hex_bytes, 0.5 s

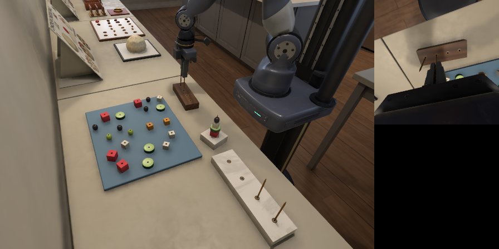R 9 477 858, 0 100 0, 43 0 -90, 3. Base. Camera 590, 3 66 75, 100 -5 0

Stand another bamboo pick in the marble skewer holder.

701A7D697800800800FFA800800800
